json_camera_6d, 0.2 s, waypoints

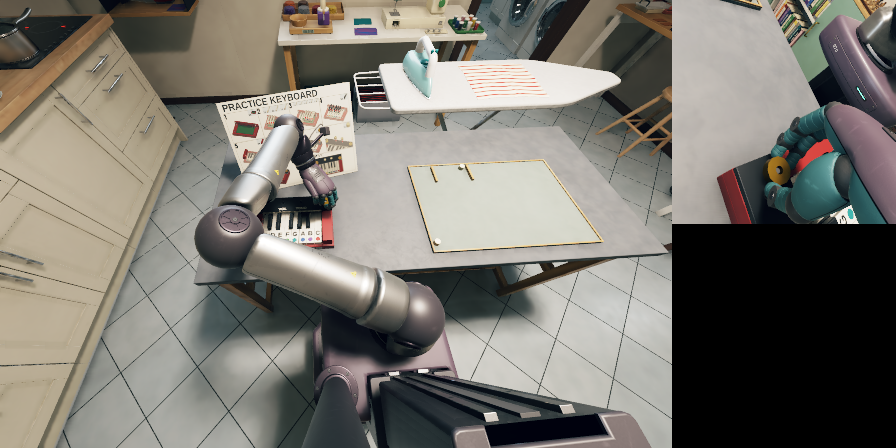R -35 -75 722, -1 51 86, 69 62 -36, 21, tips 15 28 124, 24 66 126, 5 63 125, -10 43 56, -22 42 51. Base. Head -4 60. Camera 667, 0 -50 -87
{"arm": {"position": [-0.035, -0.075, 0.722], "rotation": [0.720, -0.592, 0.362, 0.694, 0.622, -0.362], "gripper": 0.021, "thumb": [0.015, 0.028, 0.124], "index": [0.024, 0.066, 0.126], "middle": [0.005, 0.063, 0.125], "ring": [-0.010, 0.043, 0.056], "little": [-0.022, 0.042, 0.051]}, "base": [0.000, 0.000, 0.000], "head": [-0.077, 1.048]}

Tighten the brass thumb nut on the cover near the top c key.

{"arm": {"position": [-0.034, -0.075, 0.724], "rotation": [0.302, -0.818, 0.489, 0.953, 0.266, -0.143], "gripper": 0.033, "thumb": [0.015, 0.021, 0.124], "index": [0.024, 0.073, 0.126], "middle": [0.005, 0.072, 0.125], "ring": [-0.010, 0.042, 0.057], "little": [-0.021, 0.041, 0.051]}, "base": [0.000, 0.000, 0.000], "head": [-0.078, 1.048]}
